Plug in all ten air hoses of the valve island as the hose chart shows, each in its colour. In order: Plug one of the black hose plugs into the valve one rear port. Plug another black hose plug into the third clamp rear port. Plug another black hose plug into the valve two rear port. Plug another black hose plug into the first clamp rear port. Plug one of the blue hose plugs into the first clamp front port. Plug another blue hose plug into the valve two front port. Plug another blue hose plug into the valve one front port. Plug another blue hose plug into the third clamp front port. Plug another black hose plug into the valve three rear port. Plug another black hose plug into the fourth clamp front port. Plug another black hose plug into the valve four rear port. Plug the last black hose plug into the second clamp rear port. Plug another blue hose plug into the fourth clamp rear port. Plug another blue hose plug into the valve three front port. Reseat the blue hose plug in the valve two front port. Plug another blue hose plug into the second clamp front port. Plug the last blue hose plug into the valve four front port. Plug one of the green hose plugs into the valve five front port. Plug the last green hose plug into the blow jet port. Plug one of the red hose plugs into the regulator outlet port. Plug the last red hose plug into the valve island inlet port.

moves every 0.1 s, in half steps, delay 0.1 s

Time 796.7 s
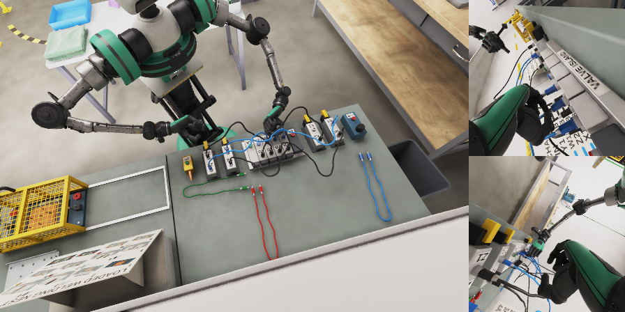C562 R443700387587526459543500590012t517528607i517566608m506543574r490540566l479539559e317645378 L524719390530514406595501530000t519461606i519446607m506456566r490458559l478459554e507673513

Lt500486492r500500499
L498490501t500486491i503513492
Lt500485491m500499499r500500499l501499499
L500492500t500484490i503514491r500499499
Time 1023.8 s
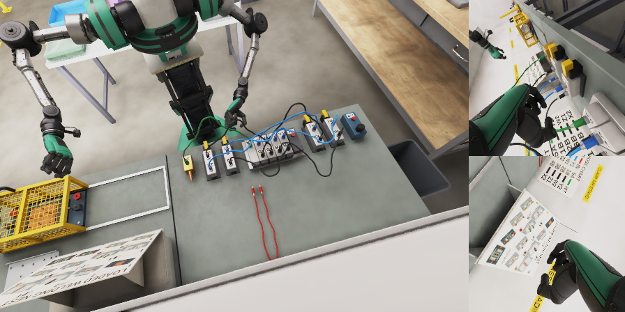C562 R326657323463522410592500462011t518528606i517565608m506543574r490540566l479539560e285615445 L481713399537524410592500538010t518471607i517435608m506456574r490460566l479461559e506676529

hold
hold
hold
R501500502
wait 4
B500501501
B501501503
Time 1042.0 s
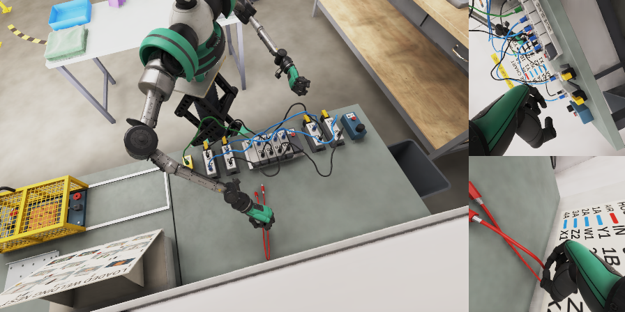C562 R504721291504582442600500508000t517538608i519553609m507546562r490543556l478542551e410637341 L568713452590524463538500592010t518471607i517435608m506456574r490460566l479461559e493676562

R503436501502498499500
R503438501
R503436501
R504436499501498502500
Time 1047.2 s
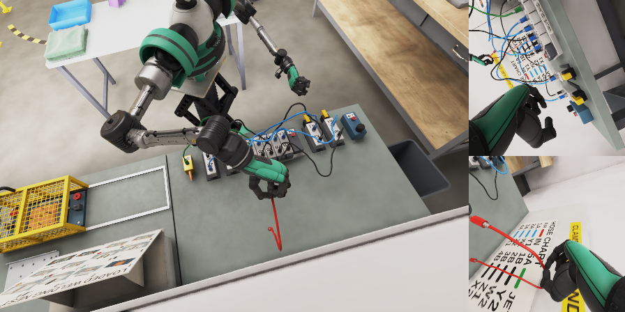C562 R508631293510579440599500517000t517538608i519553609m507546562r490543556l478542551e406624341 L568713452590524463538500592010t518471607i517435608m506456574r490460566l479461559e493676562

R500494500
hold
hold
R500500500
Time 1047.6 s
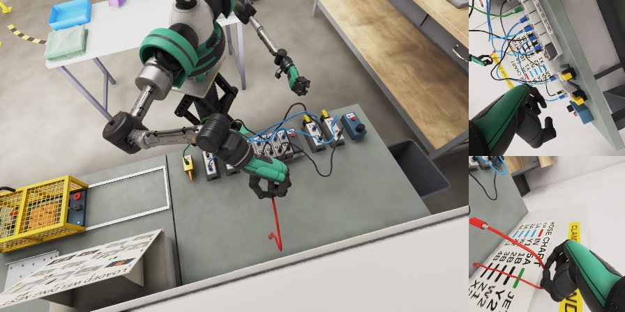C562 R508630293510579440599500517000t517538608i519553609m507546562r490543556l478542551e407624341 L568713452590524463538500592010t518471607i517435608m506456574r490460566l479461559e493676562

hold
hold
hold
hold
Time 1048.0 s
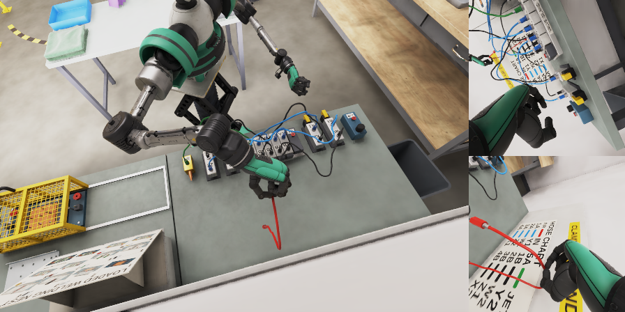C562 R508630293510579440599500517000t517538608i519553609m507546562r490543556l478542551e407625341 L568713452590524463538500592010t518471607i517435608m506456574r490460566l479461559e493676562

hold
hold
hold
hold
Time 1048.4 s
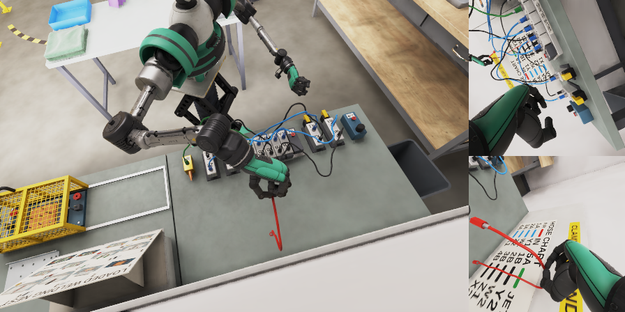C562 R508630293510579440599500517000t517538608i519553609m507546562r490543556l478542551e407625341 L568713452590524463538500592010t518471607i517435608m506456574r490460566l479461559e493676562

hold
hold
hold
hold
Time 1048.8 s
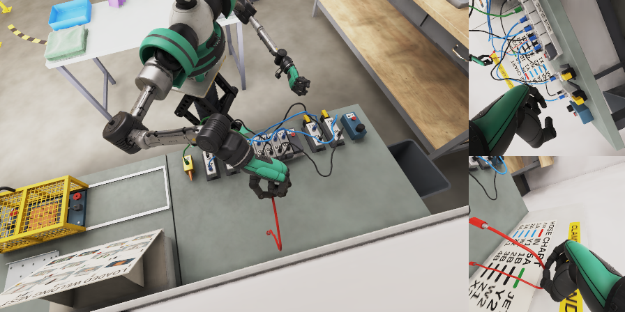C562 R508630293510579440599500517000t517538608i519553609m507546562r490543556l478542551e407625341 L568713452590524463538500592010t518471607i517435608m506456574r490460566l479461559e493676562

hold
hold
hold
hold
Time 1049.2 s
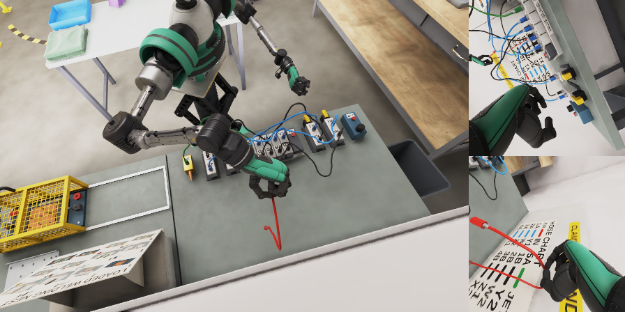C562 R508630293510579440599500517000t517538608i519553609m507546562r490543556l478542551e407625341 L568713452590524463538500592010t518471607i517435608m506456574r490460566l479461559e493676562

hold
hold
hold
hold
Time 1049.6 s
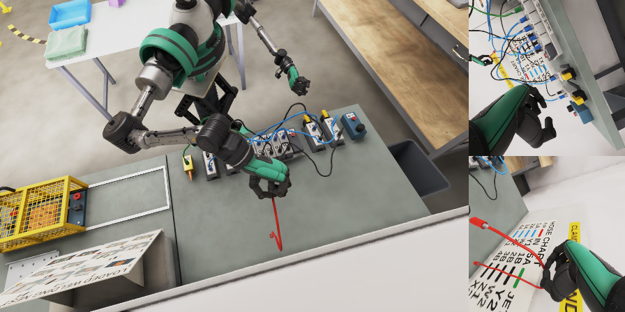C562 R508630293510579440599500517000t517538608i519553609m507546562r490543556l478542551e407625341 L568713452590524463538500592010t518471607i517435608m506456574r490460566l479461559e493676562

hold
hold
hold
hold
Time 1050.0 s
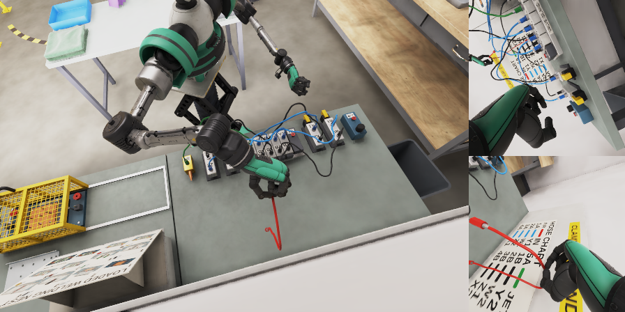C562 R508630293510579440599500517000t517538608i519553609m507546562r490543556l478542551e407625341 L568713452590524463538500592010t518471607i517435608m506456574r490460566l479461559e493676562

hold
hold
hold
hold
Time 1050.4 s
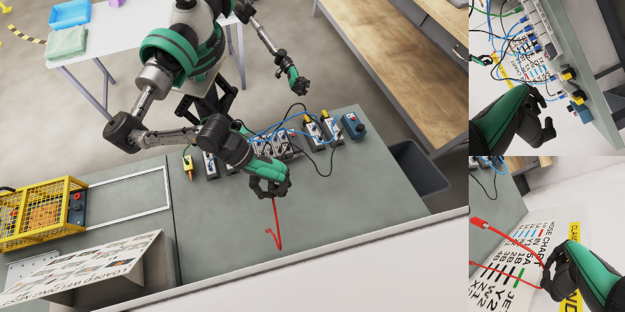C562 R508630293510579440599500517000t517538608i519553609m507546562r490543556l478542551e407625341 L568713452590524463538500592010t518471607i517435608m506456574r490460566l479461559e493676562

hold
hold
hold
hold
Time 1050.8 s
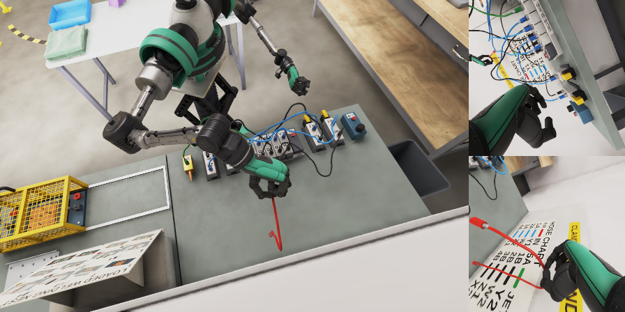C562 R508630293510579440599500517000t517538608i519553609m507546562r490543556l478542551e407625341 L568713452590524463538500592010t518471607i517435608m506456574r490460566l479461559e493676562

hold
hold
hold
hold
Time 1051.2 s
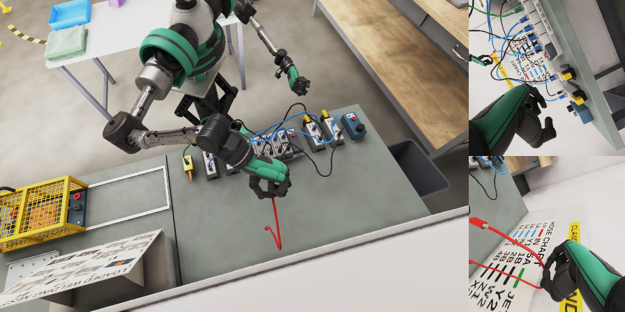C562 R508630293510579440599500517000t517538608i519553609m507546562r490543556l478542551e407625341 L568713452590524463538500592010t518471607i517435608m506456574r490460566l479461559e493676562

hold
hold
hold
hold
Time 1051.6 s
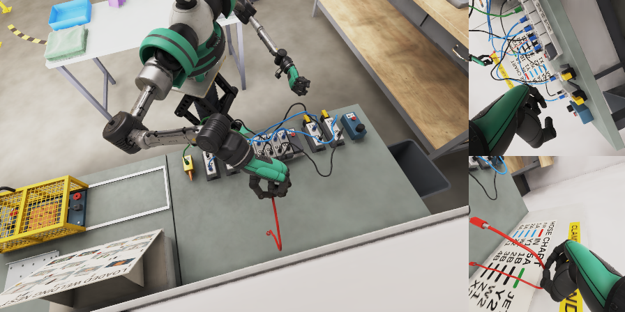C562 R508630293510579440599500517000t517538608i519553609m507546562r490543556l478542551e407625341 L568713452590524463538500592010t518471607i517435608m506456574r490460566l479461559e493676562

hold
hold
hold
hold
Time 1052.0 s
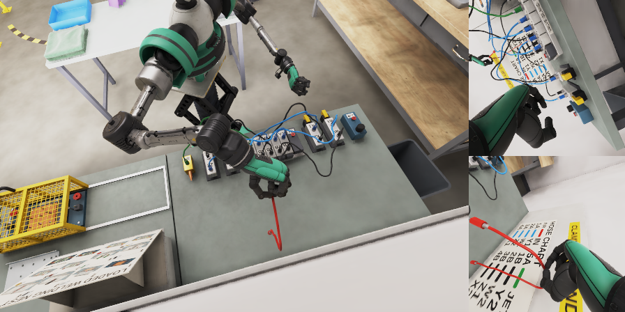C562 R508630293510579440599500517000t517538608i519553609m507546562r490543556l478542551e407625341 L568713452590524463538500592010t518471607i517435608m506456574r490460566l479461559e493676562

hold
hold
hold
hold
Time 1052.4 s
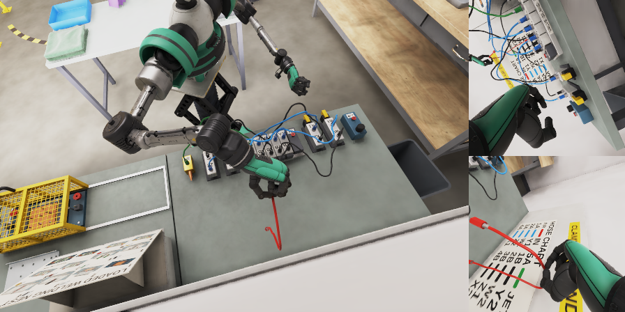C562 R508630293510579440599500517000t517538608i519553609m507546562r490543556l478542551e407625341 L568713452590524463538500592010t518471607i517435608m506456574r490460566l479461559e493676562

hold
hold
hold
hold
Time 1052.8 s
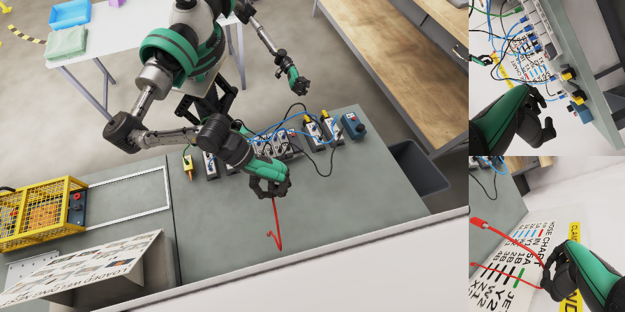C562 R508630293510579440599500517000t517538608i519553609m507546562r490543556l478542551e407625341 L568713452590524463538500592010t518471607i517435608m506456574r490460566l479461559e493676562

hold
hold
hold
hold
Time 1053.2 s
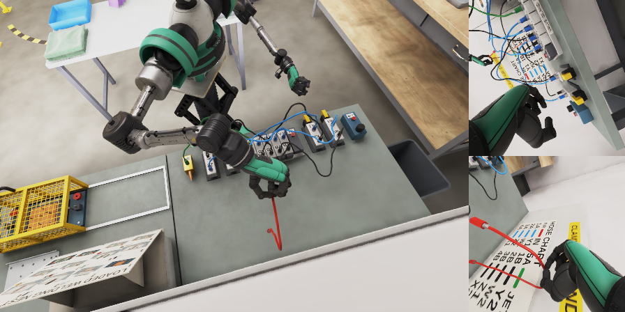C562 R508630293510579440599500517000t517538608i519553609m507546562r490543556l478542551e407625341 L568713452590524463538500592010t518471607i517435608m506456574r490460566l479461559e493676562

hold
hold
hold
hold
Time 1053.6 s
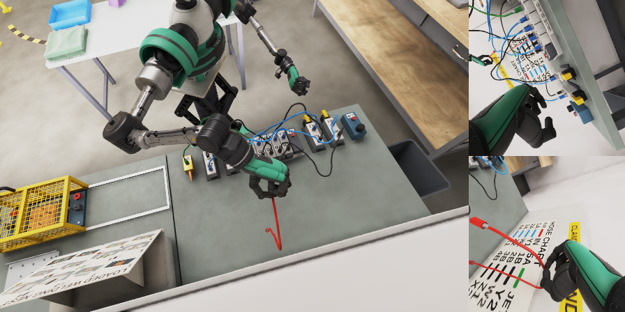C562 R508630293510579440599500517000t517538608i519553609m507546562r490543556l478542551e407625341 L568713452590524463538500592010t518471607i517435608m506456574r490460566l479461559e493676562

hold
hold
hold
hold
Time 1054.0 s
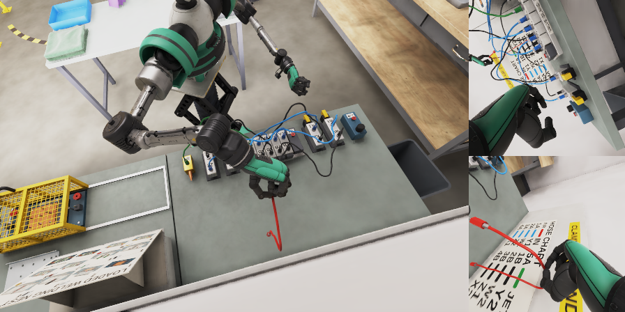C562 R508630293510579440599500517000t517538608i519553609m507546562r490543556l478542551e407625341 L568713452590524463538500592010t518471607i517435608m506456574r490460566l479461559e493676562

hold
R513496505500498500500
R528494509500496500500
R545492515498496501500e554530490
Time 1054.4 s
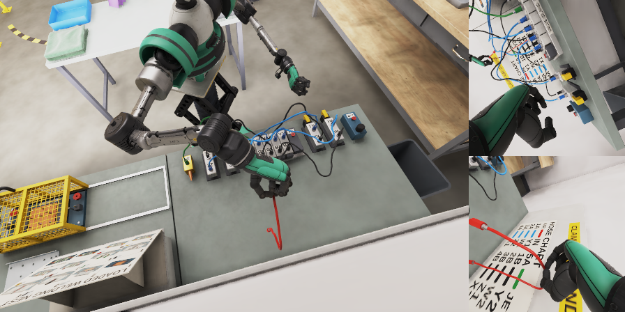C562 R509630294511579440598500518000t517538608i519553609m507546562r490543556l478542551e408625341 L568713452590524463538500592010t518471607i517435608m506456574r490460566l479461559e493676562

R556490517498494501500
R561488521498494501500
R562490523500494500500
R562490523500494500500
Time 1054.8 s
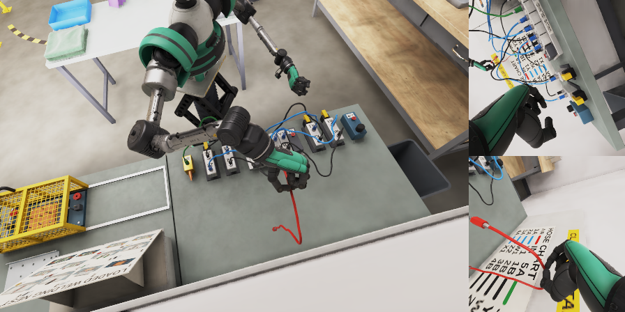C562 R522628298513579440598500522000t517538608i519553609m507546562r490543556l478542551e425633339 L568713452590525463538500592010t518471607i517435608m506456574r490460566l479461559e493676561

R563492520500494500500
R563494520497494499500
R563494520497494499500
R564494522497494499500
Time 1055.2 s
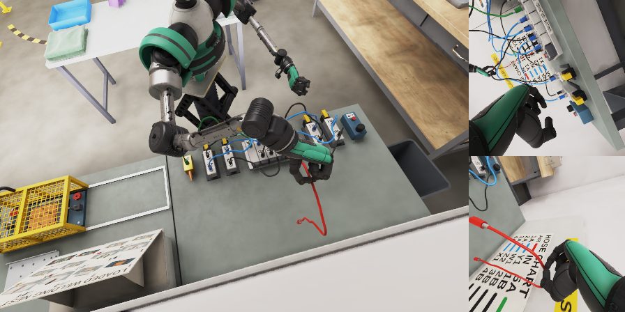C562 R534627302515579440597501526000t517538608i519553609m507546562r490543556l478542551e438634340 L568713452590525463538500592010t518471607i517435608m506456574r490460566l479461559e493676561

R564496522499494498500
R562496523499494498500
R561496521499494498500
R561496521499494498500
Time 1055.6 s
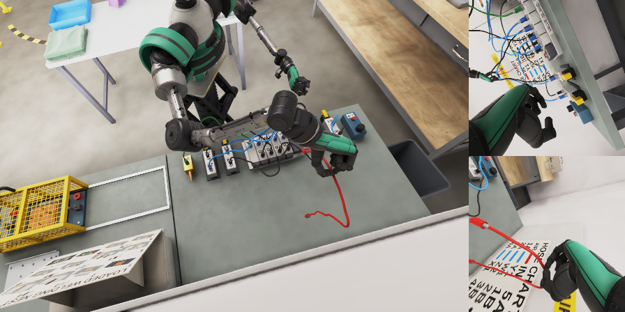C562 R547626306518578441595501530000t517538608i519553609m507546562r490543556l478542551e450634344 L568713452590524463538500592010t518471607i517435608m506456574r490460566l479461559e493676561

R563496520500494500500
R563498520498492501500
R561498521497494499500i502490494
R561498521499494498500t502512492i503488492
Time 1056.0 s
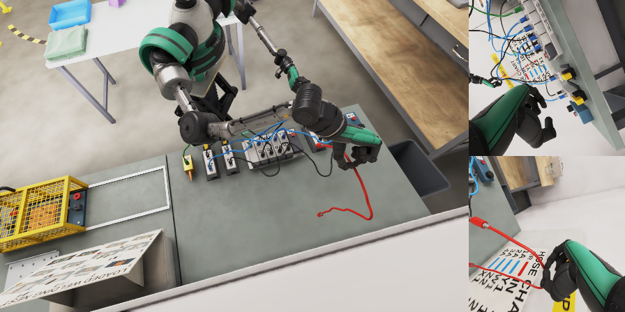C562 R560626310520578441594501534000t517538608i519553609m507546562r490543556l478542551e461631348 L568713452590525463538500592010t518471607i517435608m506456574r490460566l479461559e493676561

R561496521499494498500t502514491i503487491
R554496518499494498500t502516490i503486490
R546498517499494498500t503517489i504484489
R534498513t503519487i504483487
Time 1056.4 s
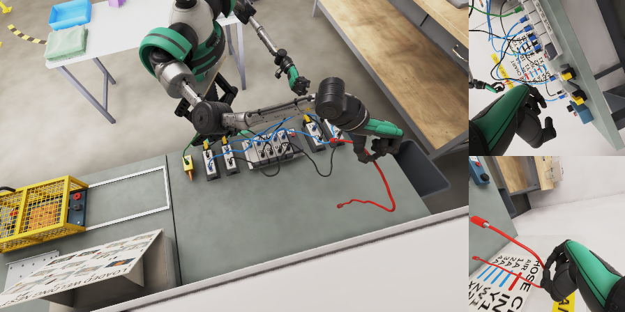C562 R571626314523578442593501538000t517538608i519553609m507546562r490543556l478542551e470627354 L568713452590525463538500592010t518471607i517435608m506456574r490460566l479461559e493676561

R523500508t502515490i503486490
R509498503t501510494i502490494
Ri502491494
hold
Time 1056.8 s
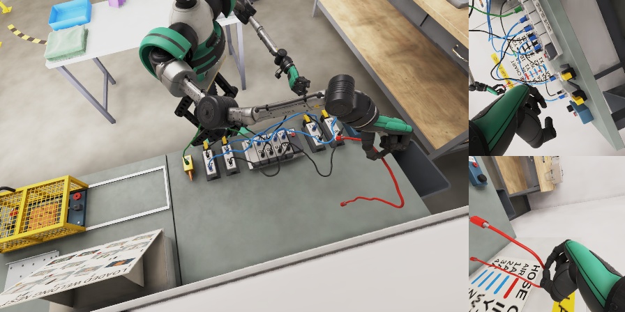C562 R574626315524578442592501539000t518538608i519553609m507546562r490543556l478542551e472626356 L568713452590524463538500592010t518471607i517435608m506456574r490460566l479461559e493676561

hold
hold
hold
hold
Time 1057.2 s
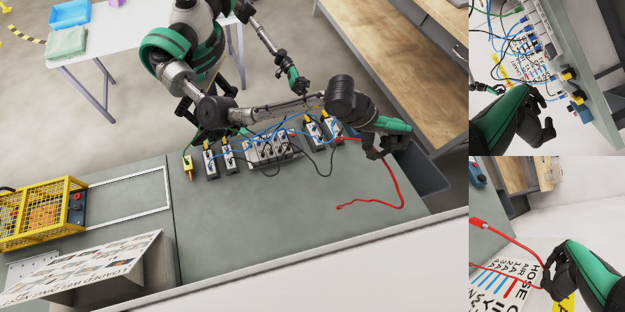C562 R574626315524578442592500539000t517538608i519553609m507546562r490543556l478542551e472626356 L568713452590524463538500592010t518471607i517435608m506456574r490460566l479461559e493676561

hold
hold
B502504497
B505511492
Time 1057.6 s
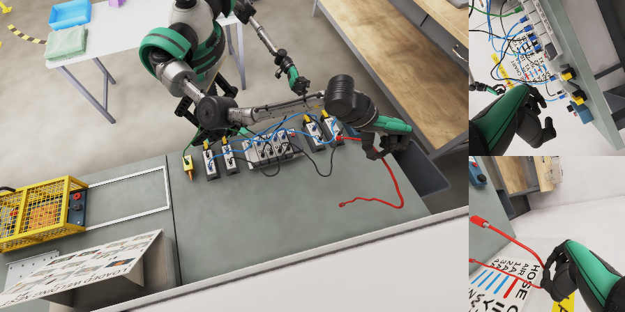C562 R574626315524578442592500538000t517538608i519553609m507546562r490543556l478542551e472626356 L568713452590524463538500592010t518471607i517435608m506456574r490460566l479461559e493676561

B509520486
B513528480
B518536474
B522544469
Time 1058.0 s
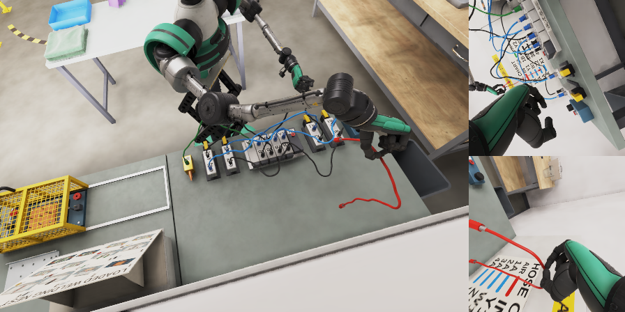C562 R574625316521578441594500533000t517538608i519553609m507546562r490543556l478542551e475626363 L575713453588524458543500590010t518471607i517435608m506456574r490460566l479461559e506676567

B526551464
B528556459
B531560456
R504500502 B533564454
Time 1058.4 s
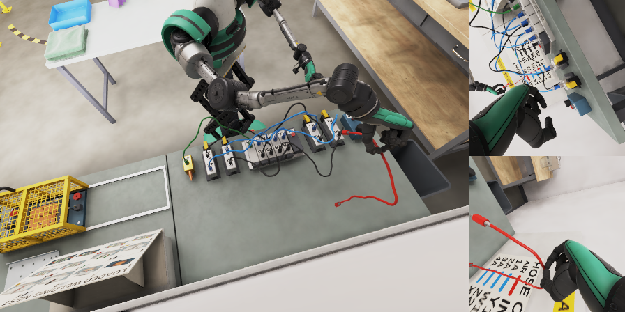C562 R575626319514578439597500523000t517538608i519553609m507546562r490543556l478542551e481626376 L592713455582524449553500585010t518471607i517435608m506456574r490460566l479461559e535676575

B534566452
B534567451
B535567451
B534566452
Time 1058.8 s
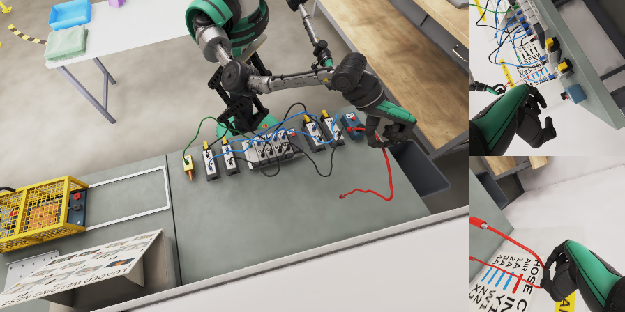C562 R577625322506578437600500510000t517538608i519553609m507546562r490543556l478542551e492626391 L612713455575524438564500577010t518471607i517435608m506456574r490460566l479461559e572676581

B532563454
B530559457
B528555461
B525549465
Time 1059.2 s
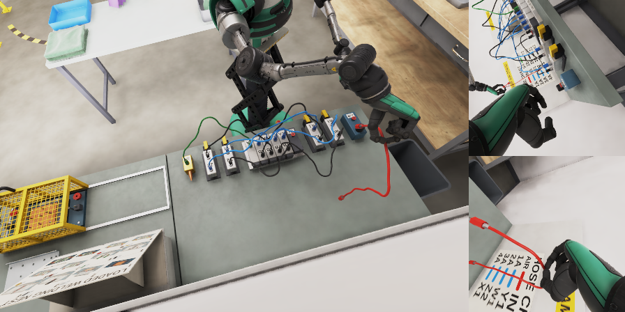C562 R579625324498578437600501498000t517538608i519553609m507546562r490543556l478542551e502626403 L629713452567524430573500569010t518471607i517435608m506456574r490460566l479461559e605676582

B521542470
B517534475
B512527481
B508518487
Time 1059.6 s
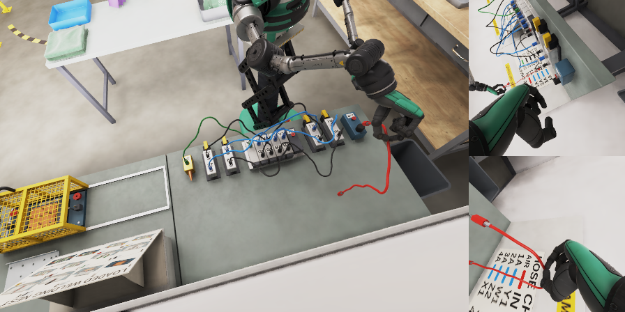C562 R581626326493578437600501490000t517538608i519553609m507546562r490543556l478542551e510626410 L640713449561525425577500563010t518471607i517435608m506456574r490460566l479461559e625676581

B504509494
hold
hold
hold
